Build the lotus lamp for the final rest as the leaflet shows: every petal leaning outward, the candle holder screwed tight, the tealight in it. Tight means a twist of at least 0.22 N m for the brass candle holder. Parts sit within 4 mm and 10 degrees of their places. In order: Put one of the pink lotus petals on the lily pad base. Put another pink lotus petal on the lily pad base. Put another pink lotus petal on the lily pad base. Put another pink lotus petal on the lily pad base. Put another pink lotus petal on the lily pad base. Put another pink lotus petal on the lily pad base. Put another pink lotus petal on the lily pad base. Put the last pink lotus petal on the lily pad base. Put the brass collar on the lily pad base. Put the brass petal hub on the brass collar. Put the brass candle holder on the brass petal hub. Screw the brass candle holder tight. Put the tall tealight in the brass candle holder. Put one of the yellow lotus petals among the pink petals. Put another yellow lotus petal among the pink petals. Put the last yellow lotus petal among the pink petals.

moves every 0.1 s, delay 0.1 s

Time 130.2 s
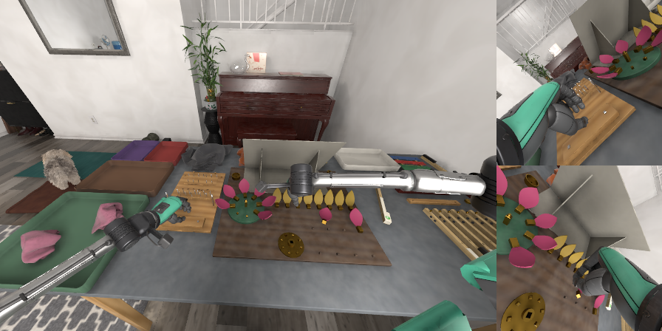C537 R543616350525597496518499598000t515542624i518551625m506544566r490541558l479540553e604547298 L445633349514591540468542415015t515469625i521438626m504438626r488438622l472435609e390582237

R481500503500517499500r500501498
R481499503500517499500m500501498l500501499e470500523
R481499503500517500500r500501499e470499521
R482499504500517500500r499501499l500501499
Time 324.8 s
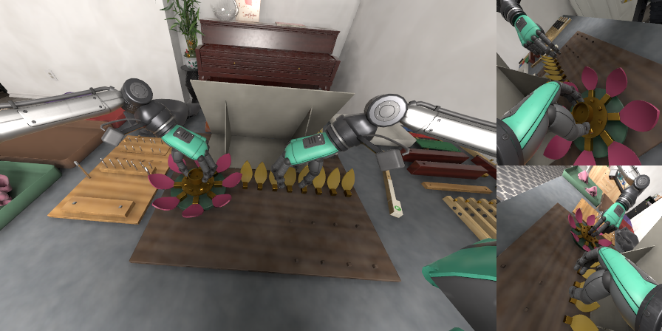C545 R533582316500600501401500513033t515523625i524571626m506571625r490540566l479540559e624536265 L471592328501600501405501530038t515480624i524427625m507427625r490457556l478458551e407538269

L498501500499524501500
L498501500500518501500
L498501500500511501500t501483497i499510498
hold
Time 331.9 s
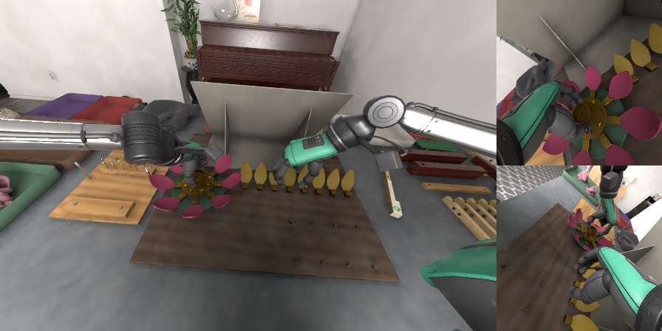C545 R533583316500600500401500513033t515523625i524571626m506571625r490540566l479540559e624536265 L471592328500600501483501401038t516481624i524428625m507428625r490457556l478459551e400517258

L499501499499528500500t499484497
L499501499500528500500t499486497i498508498
L499501499500528500500
L499501500500528500500
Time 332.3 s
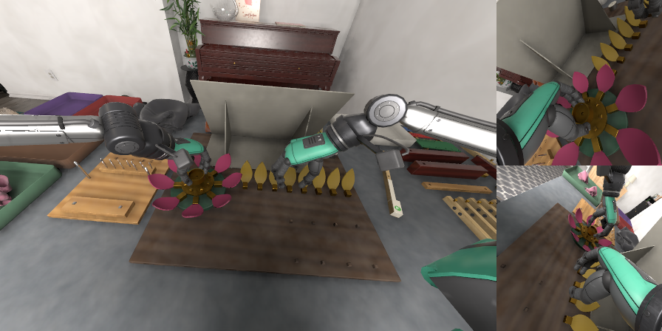C545 R533582316500600500401500513033t515523625i524571626m506571625r490540566l479540559e624536265 L471592328499600501441500419038t516481624i524428625m506427625r489457556l478458551e395521255

L499501500500528499500
L498501500499528499500t499484497i499509498e498518503
L498501500499528500500
L499501500500529500500t498483497i499510498m501509497
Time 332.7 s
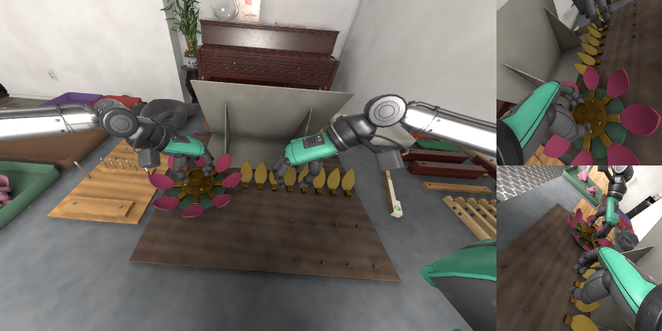C545 R533582316500600500401500513033t515523625i524571626m506571625r490540566l479540559e624536265 L471592328500600500413500450038t516480624i523428625m506427625r489457556l478458551e394528256

L498501500500529500500
L498501500500528500500
L499501501500528500500t498485497e513511514
L499501501499528500500e516508516
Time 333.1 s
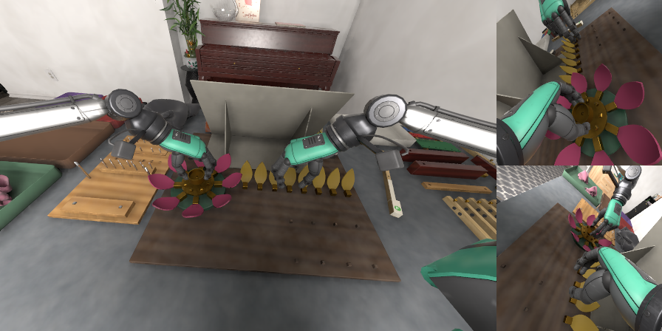C545 R533582316500600500401500513033t515523625i524571626m506571625r490540566l479540559e624536265 L471592328500600501400500490038t515480624i524428625m507427625r489457556l478458551e398535261

L498501501499528500500t498486497i499509498e519507517
L498501501500528500500t499487497
L499501501500529500500m499509498
L499501500500529500500
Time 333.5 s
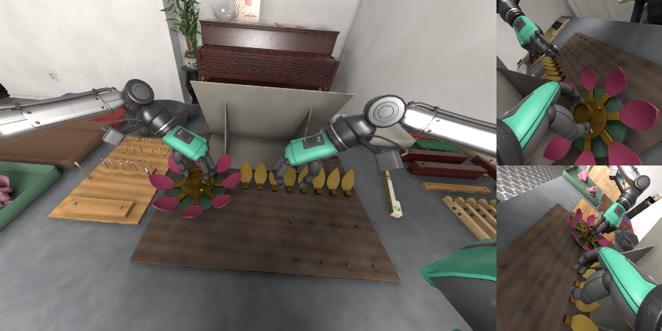C545 R533583316500600500401500513033t515523625i524571626m506571625r490540566l479540559e624536265 L471592328501600500404500526038t515480624i524428625m507427625r489457556l478458551e404538266

L499501500500525500500t499484497i499510498m499510497
L499501500500520501500t500483496m500511497
L499501500500513501500e513497508
L498501500500506501500
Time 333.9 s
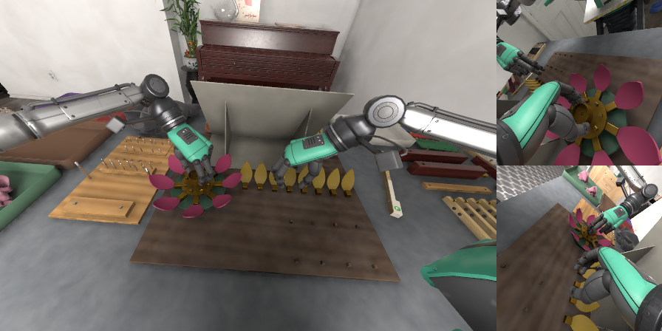C545 R533583316500600500401500513033t515523625i524571626m506571625r490540566l479540559e624536265 L471592328501600500418500557038t515480624i524428625m506427625r489457556l478458551e413540272

hold
Lt500483497
L499501501
hold
L499501500500500500500
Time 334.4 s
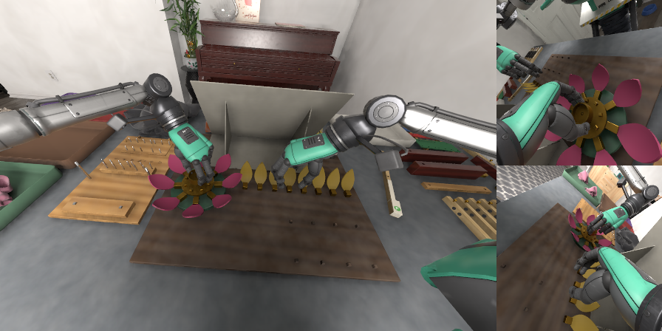C545 R533583316500600500401500513033t515523625i524571626m506571625r490540566l479540559e624536265 L471592328500600500420500559038t514480624i524428625m506427625r489457556l478458551e414539273

Lt500491498i499505499m500506498
Lt500499500i500501500m500501500
Lt500501500i500499500m500499500
Lt500501500i500498500m500498500
Lt500502500i500498500m500498500
Lt500503500i500498500m500498500
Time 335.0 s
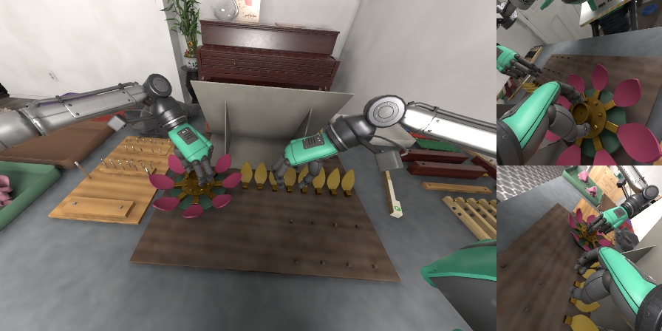C545 R533583316500600500401500513033t515523625i524571626m506571625r490540566l479540559e624536265 L471593328500600500420500559042t514482624i524426625m506424625r489457556l478458551e414539273

Lt500507500i500492500m500493500r500501502l500501501
Lr500502506l501502505
L500499500t501504500m500496500r500501504l500501504
Lt501501500i499499500r501503504l501501503
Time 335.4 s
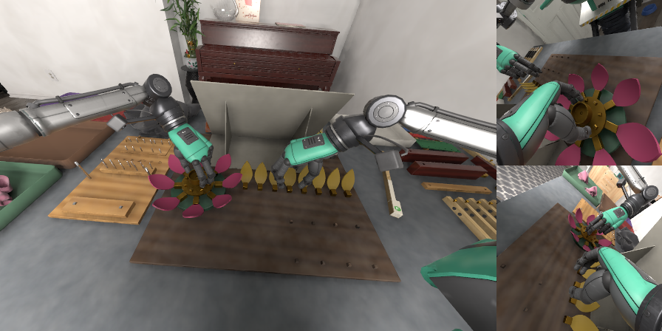C545 R533583316500600500401500513033t515523625i524571626m506571625r490540566l479540559e624536265 L471593328500600500419500559055t514488624i524418625m507418625r490459560l478460554e414539273

Lr501502504l500500502
L500499500
L500499500500497500500r500500502l500500502
L500499500500489500500r499499502l501501503
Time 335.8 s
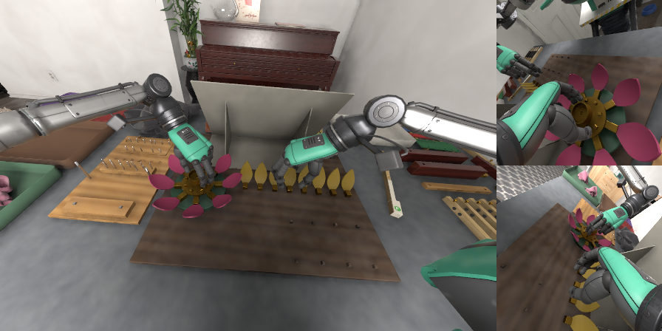C545 R533583316500600500401500513033t515523625i524571626m506571625r490540566l479540559e624536265 L471592328500600500419500559056t515489624i523418625m507418625r491461564l478460557e414539273

L499499500500480500500
L499500500500470500500e474497483
L500500499500464500500r500500501e471494479
L500499499500462499500e472492477
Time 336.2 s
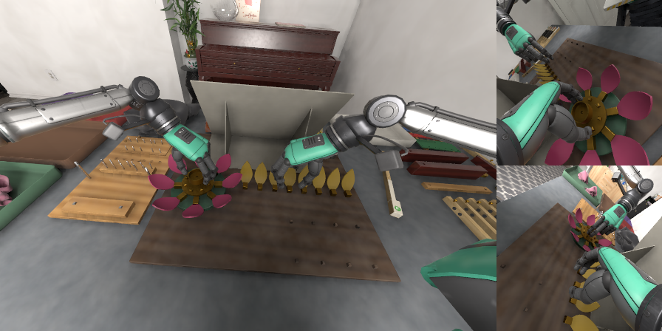C545 R533583316500600500401500513033t515523625i524571626m506571625r490540566l479540559e624536265 L470593328499600500404499527056t515489624i523418625m507418625r490460566l479461559e407538269

L501499499501462499500e475489478
L501500499501462500500e479486480
L500500500500462500500e484482482
L500498500500462499500e490476485
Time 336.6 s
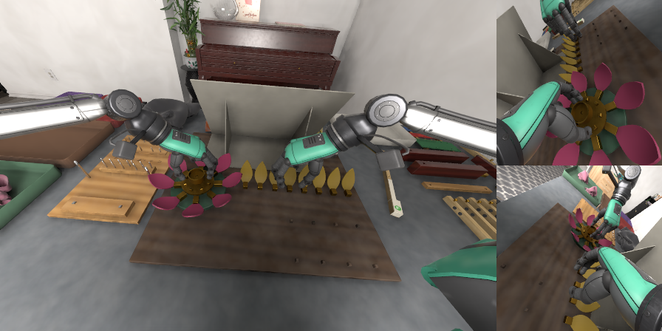C545 R533582316500600500401500513033t515523625i524571626m506571625r490540566l479540559e624536265 L471592328499600500404499471056t515489624i523418625m507418625r490460566l479461559e397533259

L500498499501463499500e496471488
L500500499500465500500
L501499499500465500500e505475497
Re500501501 L501501499500464500500e505489501
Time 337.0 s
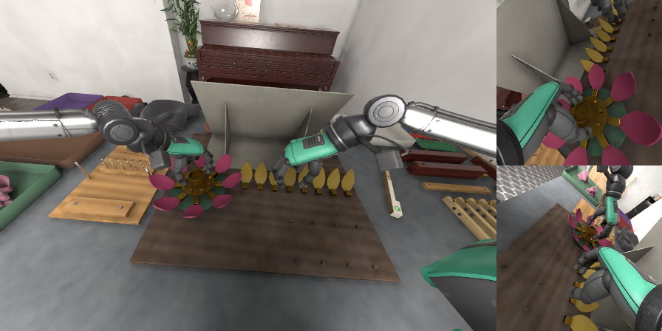C545 R533583316500600500401500513033t515523625i524571626m506571625r490540566l479540559e624536265 L471592328500600500438500421056t515489624i523418625m507418625r490460566l479461559e395520255

L500499501500462500500
L500499501500461500500
L500499500500461500500
L500500500500462500500
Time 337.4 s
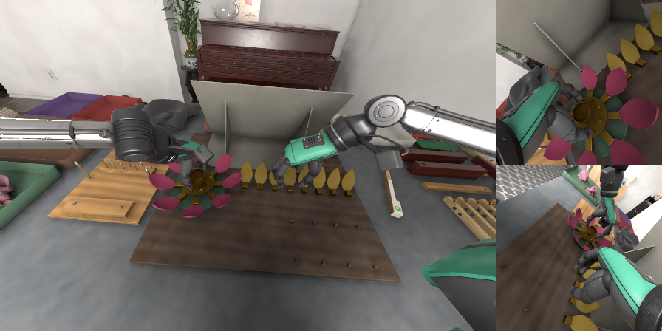C545 R533583316500600500401500513033t515523625i524571626m506571625r490540566l479540559e624536265 L471592328500600500483500401056t515489624i523418625m507418625r490460566l479461559e398518257

L500500500500462501500e524495520
L500500501500461501500e529494522
L501500501500461501500e531497522
L501500500499461501500e531501521
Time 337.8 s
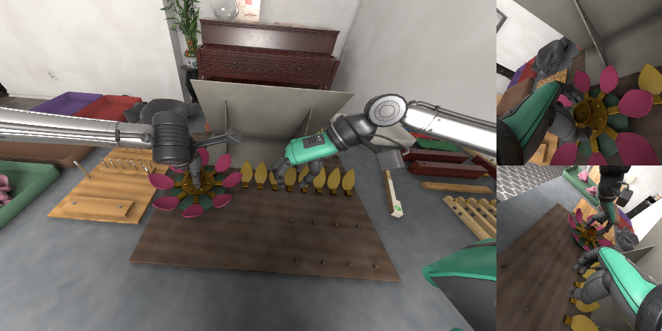C545 R533582316500600500401500513033t515523625i524571626m506571625r490540566l479540559e624536265 L471592328501600501539501408056t515489624i523418625m507418625r490460566l479461559e407516264

L500499499499464501500e528503518
L500500499499471500500e522503513
L500501499499480500500e515504509
L500498500499490501500
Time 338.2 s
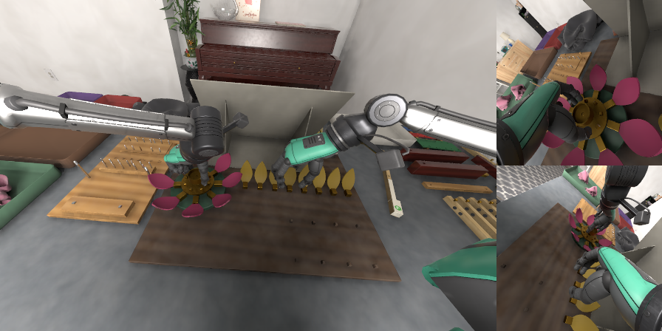C545 R533582316500600500401500513033t515523625i524571626m506571625r490540566l479540559e624536265 L471592328500600501577500436056t515489624i523418625m507418625r490460566l479461559e418517271

hold
L500499499500500500500
L500500499
L500500500
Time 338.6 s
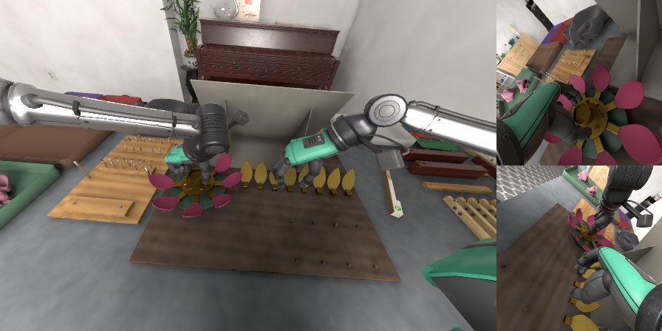C545 R533582316500600500401500513033t515523625i524571626m506571625r490540566l479540559e624536265 L471592328500600500580500440056t515489624i523418625m507418625r490460566l479461559e420517272

Lt500496500i500504500m500504500
Lt500490500i500509500m500510500
Lt500494500i500503500m500503500
Lt500501500i500501500m500501500
Lt500502500i500504500m500504500
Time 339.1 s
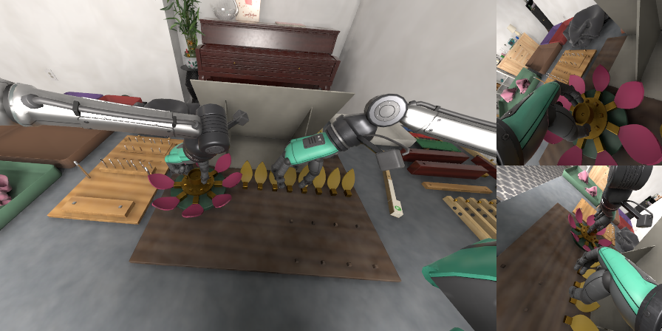C545 R533582316500600500401500513033t515523625i524571626m506571625r490540566l479540559e624536265 L471592328500600500580500440044t515483624i523424625m506425625r490460566l479461559e420517272

Lt501490498i500506499m500507498r500500499l500500499
Lt502475495i499512498m499512497r500500497l500500498
Lt503462489i498517496m499516494l501500497
L500500500t503465489r500500497
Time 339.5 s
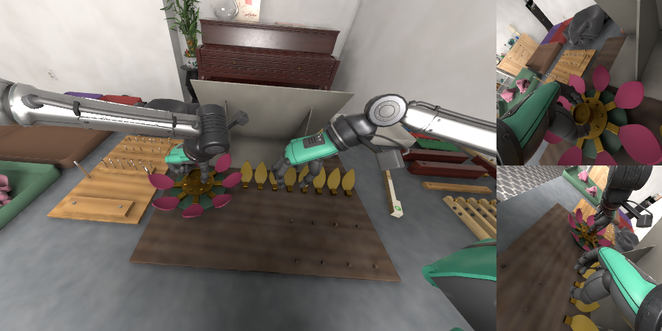C545 R533582316500600500401500513033t515523625i524571626m506571625r490540566l479540559e624536265 L471592328500600500580500440039t515482624i523428625m506428625r490460565l479461559e420517272

L500501500i498517496m500517495r500500497l501499497
L499502500500501500500t502470491i499515496m500515495r500500497
L499503500500505500500t502474493i499512497m500513496r500500497l500500498
L499503500500510500500t501479495i499510498m500510497r500499497l500500498
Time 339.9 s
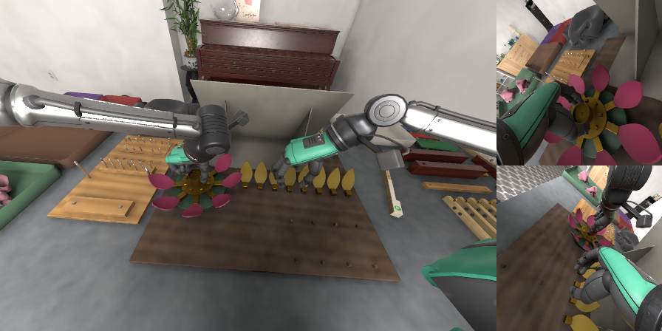C545 R533582316500600500401500513033t515523625i524571626m506571625r490540566l479540559e624536265 L471592328500600500580500440037t515480624i523428625m506428625r490460561l479460555e420517273

L499503500500515500500t500483497i499507499m500508498l500499498
L499502500499519500500t500486498i499506499m500506499r500499498l500499498
L499502499499521500500t500488498i500505499m500505499r500499498
L499503499500522500500m500506499l500499499e484496489
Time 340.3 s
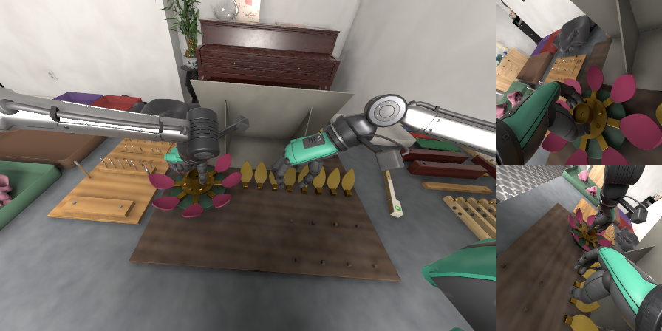C545 R533582316500600500401500513033t515523625i524571626m506571625r490540566l479540559e624536265 L471592328500600500563500422038t516481624i523428625m506428625r490459558l479460552e414517269

L499503499500522500500t499486498r500499499l500499499
L499502499500520500500t499483497i499507499m500508498r500499499
L499503499500516500500t499481496i499509498m500509497
L499502499500511500500t499482496r499499499
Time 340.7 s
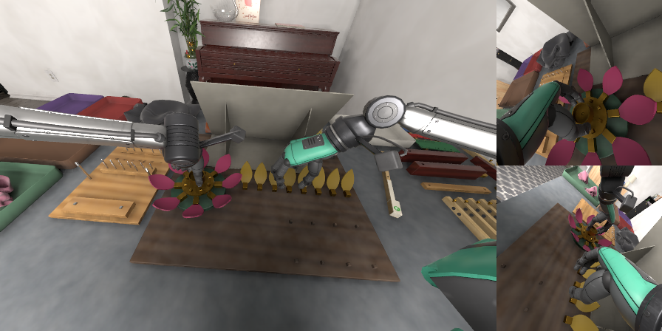C545 R533583316500600500401500513033t515523625i524571626m506571625r490540566l479540559e624536265 L471593328500600500540500408038t516481624i524428625m506428625r490458557l478459551e409517266

L499502499500506500500
hold
hold
L499502499500505500500
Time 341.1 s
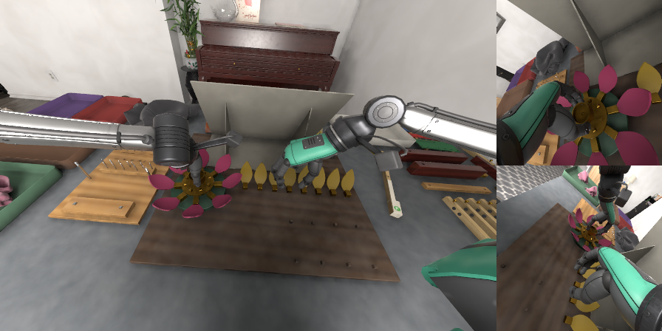C545 R533583316500600500401500513033t515523625i524571626m506571625r490540566l479540559e624536265 L471592328500600501530501405038t517481624i524428625m506428625r490458556l478459551e407517264

L499502499500510500500
L499502499500515500500
L499502500500519500500
L499502500500521500500t497482496r500499500e488501490
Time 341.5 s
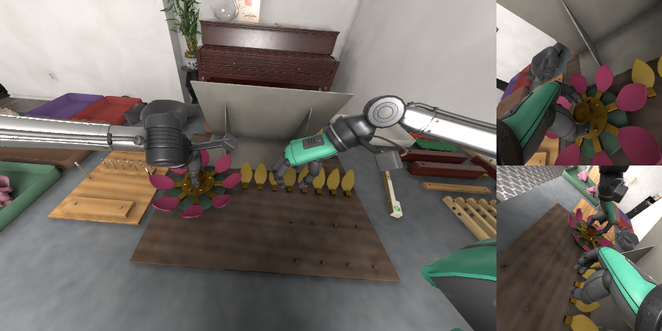C545 R533583316500600500401500513033t515523625i524571626m506571625r490540566l479540559e624536265 L471593328500600501514501401038t517481624i524428625m506428625r490458556l478459551e402518261

L499502500500522500500e489500490
L499502500500522500500e489502490
L499502499500521500500t497481496
L499502499500517500500t497480496
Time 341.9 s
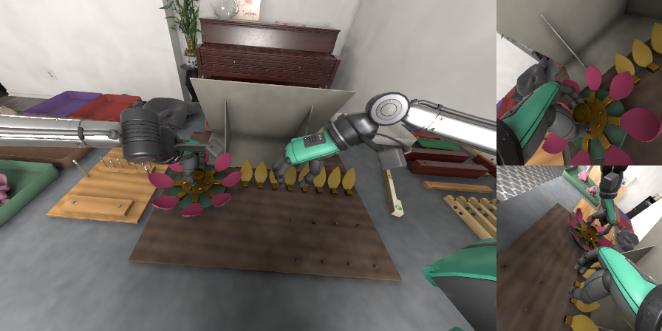C545 R534582316500600500401500513033t515523625i524571626m506571625r490540566l479540559e624536264 L471591328500600501487501401038t517481624i524428625m506428625r490457556l478459551e399517258

L499502499500512500500
L499502499500507500500t496481496
hold
hold
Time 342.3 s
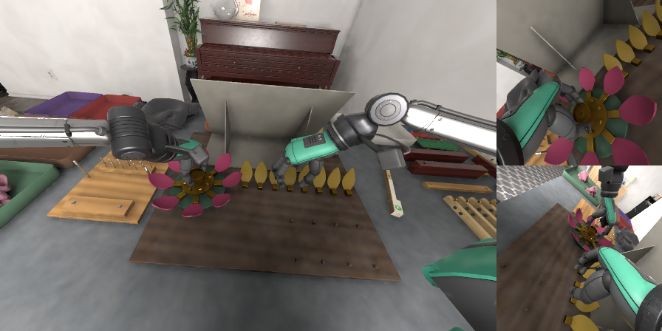C545 R533582316500600500401500513033t515523625i524571626m506571625r490540566l479540559e624536265 L471592328500600501469501405038t517480624i524428625m506428625r490457556l478459551e397518256

L499502500500505500500
L499502500500510500500
L499502500500516500500
L499503500500520500500
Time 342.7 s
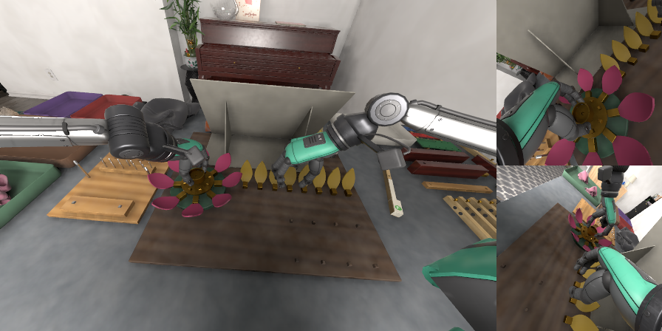C545 R533582316500600500401500513033t515523625i524571626m506571625r490540566l479540559e624536265 L471592328500600501460501408038t517480624i524428625m506428625r490457556l478459551e396519255

L499503500500521500500t494481496e496504497
L499503500500522500500
L498502500500522500500
L498502500500522500500
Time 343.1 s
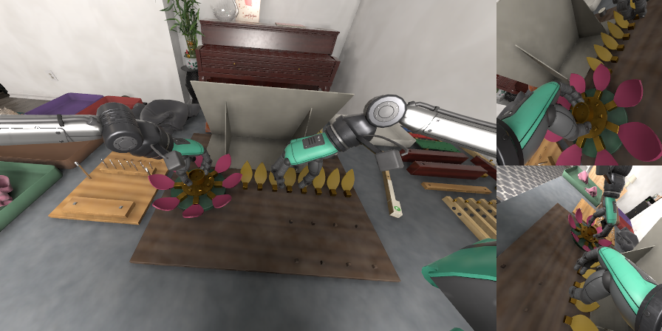C545 R533583316500600501401500513033t515523625i524571626m506571625r490540566l479540559e624536265 L471593328500600501434500424037t518480624i524428625m506428625r490457556l478459551e394523255

L498502500500518500500t492482495i499510498
L499501499500513499500
L500501498500508500500t497484496m501507498
hold
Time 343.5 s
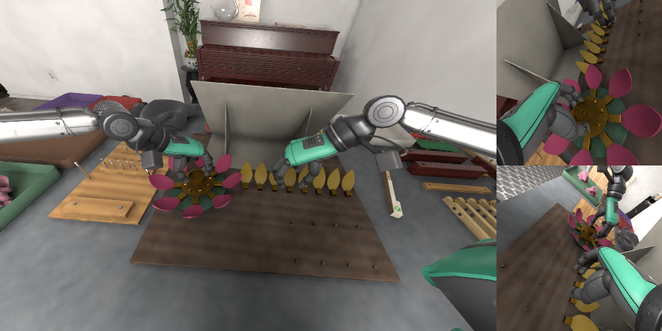C545 R533583316500600500401500513033t515523625i524571626m506571625r490540566l479540559e624536265 L470593328500600501420501439037t514479624i524426625m506429624r490457556l478459551e394526255

hold
L501501498499505500500
L501501498499510500500
L501501497499516500500t498483497i499512498
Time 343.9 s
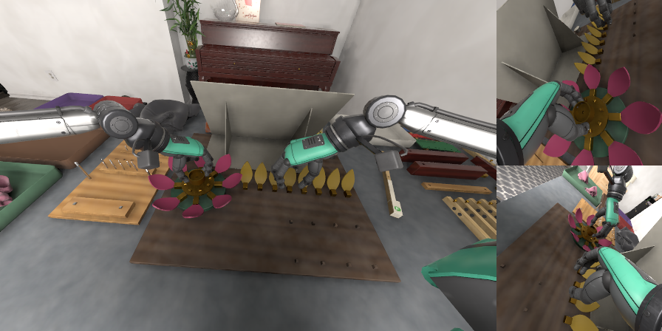C545 R533583316500600500401500513033t515523625i524571626m506571625r490540566l479540559e624536265 L470593328500600501417501444037t514480624i524426625m506429624r490457556l478459551e394529256

L500501497500521500500
L500502497500523500500e506512508
L501502496499523500500t501486497i499511498m500506499
L502501495499523500500t503490498i500510499m500503500
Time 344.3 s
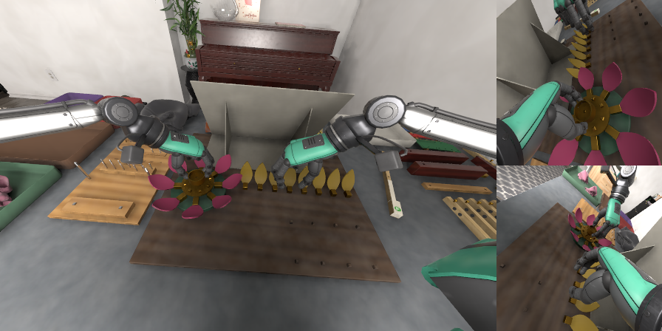C545 R533583316500600500401500513033t515523625i524571626m506571625r490540566l479540559e624536265 L470593329501600501405501469034t511477624i523425626m507431624r490457556l478459551e396534259

L501501495499522501500t502492498i500509498m500501500
L501501495499518501500t500493499i500509499
L501502495499514500500t498494499i499509499m501500500
L500501495500508500500t500495499i499511498
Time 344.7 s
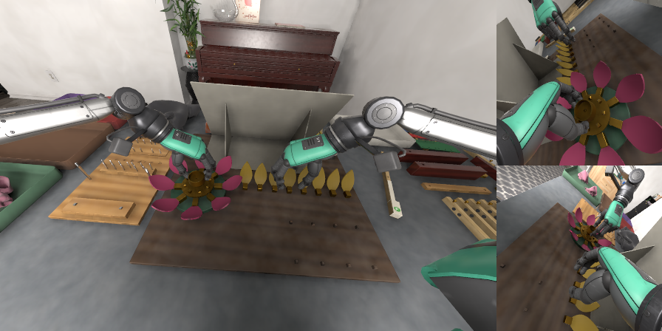C545 R533583316500600500401500513033t515523625i524571626m506571625r490540566l479540559e624536265 L470593329500600501400500494035t513477624i523424626m505431625r490457556l478459551e399537262

Lt502494499m501502500
Lt503494499i500509498
Lt504493499i500510498
Lt503494499i500508499
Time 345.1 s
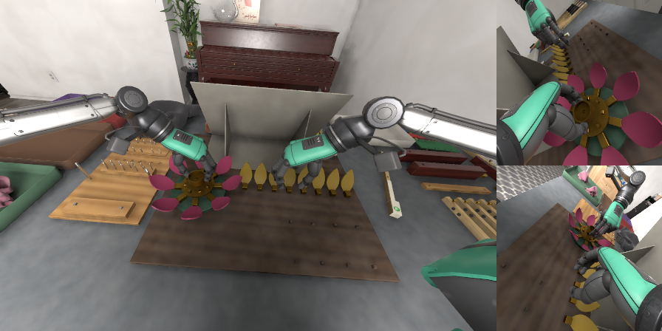C545 R533583316500600500401500513033t515523625i524571626m506571625r490540566l479540559e624536265 L471593329500600501400500500036t511478624i523425625m507429625r490457556l478459551e400538263

Lt501498500i499503500m500501500
Lt499501500i499499500m500499500
Li500499500m500498500
Lt500502500i500499500m500498500
Lt500503500i500498500m500498500
